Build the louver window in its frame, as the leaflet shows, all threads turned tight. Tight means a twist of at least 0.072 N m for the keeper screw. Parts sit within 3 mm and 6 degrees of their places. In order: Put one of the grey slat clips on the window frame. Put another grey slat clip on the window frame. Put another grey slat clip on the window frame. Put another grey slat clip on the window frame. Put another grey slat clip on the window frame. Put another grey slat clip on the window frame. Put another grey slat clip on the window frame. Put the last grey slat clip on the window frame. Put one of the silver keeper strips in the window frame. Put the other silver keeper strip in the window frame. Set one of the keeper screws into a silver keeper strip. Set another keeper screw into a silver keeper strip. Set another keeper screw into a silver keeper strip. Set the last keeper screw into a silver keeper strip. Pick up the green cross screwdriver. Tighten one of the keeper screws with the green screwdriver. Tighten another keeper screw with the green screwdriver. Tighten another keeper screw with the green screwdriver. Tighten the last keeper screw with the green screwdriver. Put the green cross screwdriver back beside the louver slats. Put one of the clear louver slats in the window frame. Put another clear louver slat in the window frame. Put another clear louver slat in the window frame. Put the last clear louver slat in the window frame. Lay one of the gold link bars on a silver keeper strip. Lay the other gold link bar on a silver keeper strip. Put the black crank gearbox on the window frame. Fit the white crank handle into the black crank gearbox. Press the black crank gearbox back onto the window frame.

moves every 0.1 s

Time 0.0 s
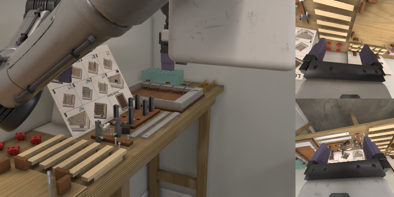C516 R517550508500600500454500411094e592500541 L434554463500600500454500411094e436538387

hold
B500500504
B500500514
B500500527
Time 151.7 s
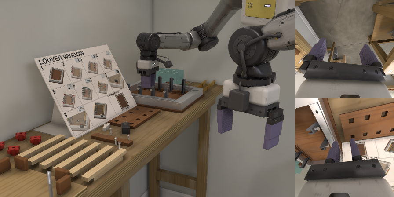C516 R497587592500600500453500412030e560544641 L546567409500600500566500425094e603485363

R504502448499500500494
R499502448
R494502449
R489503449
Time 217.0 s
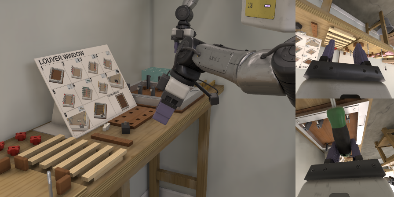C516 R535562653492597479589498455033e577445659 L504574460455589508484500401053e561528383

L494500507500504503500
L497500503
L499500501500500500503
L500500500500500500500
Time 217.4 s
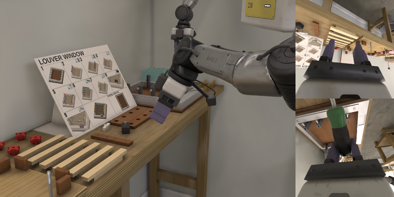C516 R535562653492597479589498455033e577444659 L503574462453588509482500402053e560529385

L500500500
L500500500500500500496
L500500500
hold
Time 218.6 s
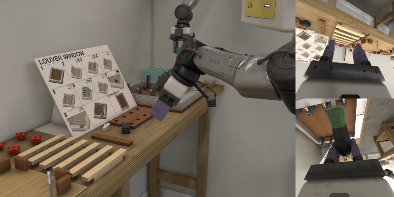C516 R532560643488594468590497457033e580447660 L503573468447583517475504403052e561531386

R489494459487498505500 L500498525506508509500
R487492454485498506500e508516506 L500497526507508510500
R485491451484498507500 L501497527507508510500
R484491449483498507500 L501496527507508510500
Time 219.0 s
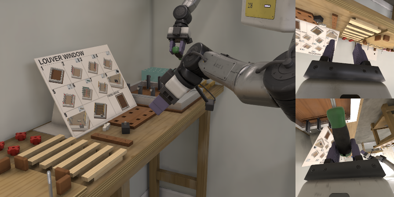C516 R527557623481583448592496461033e583453663 L503572479439573531463509408052e561535388

R484490448483498507500 L500496526507509510500
R485489446483499507500 L501496526507509509500
R486490445483499507500 L502496526507508509500
R485490446483498507500 L502497526507508510500e501511510
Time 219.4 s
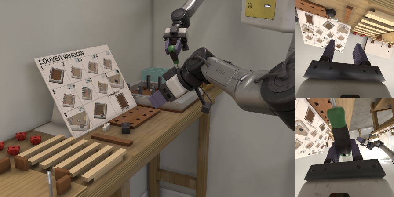C516 R520553600475565428593496464033e583466666 L503570491434560546450512414052e561540392

R485491448483498506500 L502497526506508510500
R487493459486498505500 L501497521505507508500
R491496470490499504500 L501498515504505505500
R493498476492499503500 L501498513504504504500
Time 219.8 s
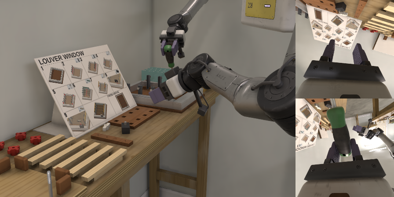C516 R516550585473550418594495467033e577479667 L504570498433550555442512419052e562544396

R493498476493499503500 L500498513504504505500
R494498482495499502500 L500498511503503504500
R497499490497500501500e497511499 L501499509502503503500
R499500497 L502498509502503503500e500503503
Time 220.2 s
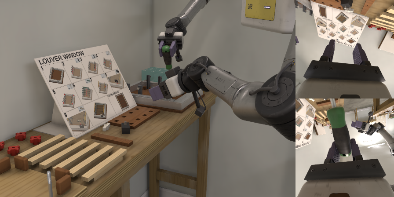C516 R514550577473543414595496468033e573485667 L504569504434543561437512423052e562547398

R500500500 L502498509503503504500
L501498509503503504500
R500502500500500500500 L501500508502503503500
L501499505
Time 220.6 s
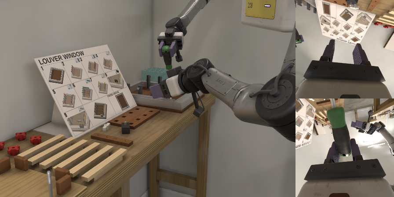C516 R513550577473543414595496468033e573485667 L505568507434537565433511426052e563548400

hold
L500500500
hold
hold
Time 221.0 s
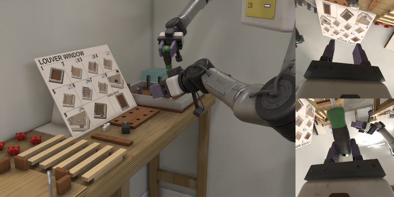C516 R513550577473542414595496468033e573485667 L505568507434537565433511426052e562549400

R498500497 L500499503501501501500
R495500492 L501498508502502503500
R492501487 L502497513504504505500
R489501483501501501500 L502496518505505507500
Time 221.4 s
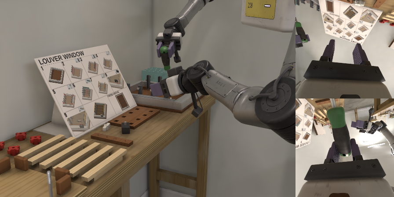C516 R511550573472543414595496468033e570488666 L505567511435531570429510430052e563550402

R485501478 L502496523506507508500
R482501474501501501500e470513492 L502496525506508509500
R479502470501501501500 L502494524506507509500
R478502467500501502500 L503495522506507508500
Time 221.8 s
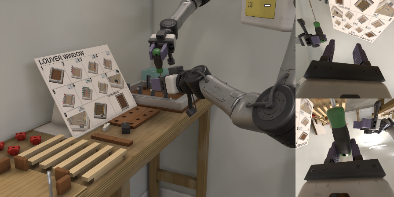C516 R503551561470543415594499467033e558493663 L506565522440517578422506438052e564556409

R485503471497500502500 L502496518505506506500
R493501477494499503500 L502497513504504505500
R498501482493499503500 L502498511503504505500
R500501485492499503500 L502499510503504504500
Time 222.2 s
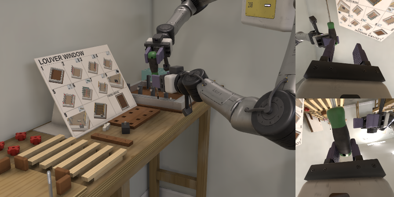C516 R500552551470534411595500468033e550503658 L507564528445508583417503445052e566559414

R501500487491498503500 L501498509503503504500
R503501489491498503500 L502498509502503503500
R503501489490499503500 L502499509502503503500
R502501488489499503500e518540489 L500498509502502503500
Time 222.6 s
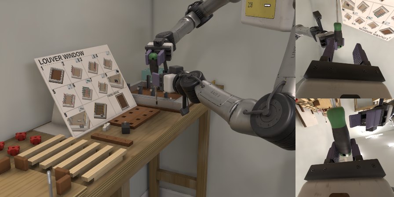C516 R501552546471520406595499470033e556517656 L507563532448502586414501448052e566562418

R502501488490498503500 L501499507502502502500
R502500489491499503500 L501500505501501502500
R501499490492499503500e513529488
R502500492494499502500
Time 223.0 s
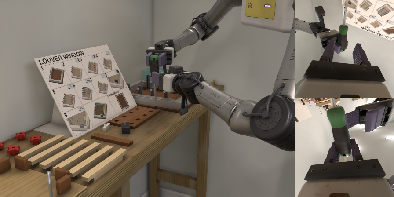C516 R501552542472508404596500472033e562531651 L507563533449500586414500449052e567563420

R502501493495499502500e511521489
R501500495495499502500
R501501496
R501500497498500500500e505509495
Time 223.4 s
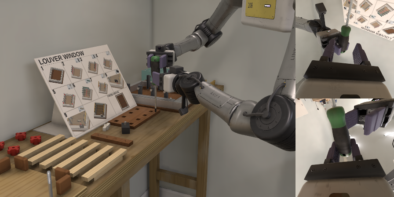C516 R502553540473501404596500473033e566538647 L508563533449500586414500449052e567563420

hold
hold
R500500500
hold
L500500501
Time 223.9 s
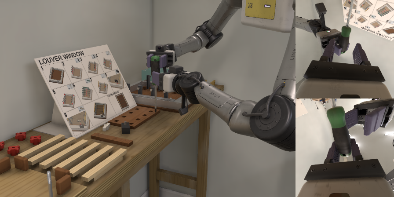C516 R502552539473500404596500473033e566540646 L507563533449500586414500449052e567563420

L498500503
L496500507
L494500511
L493501514
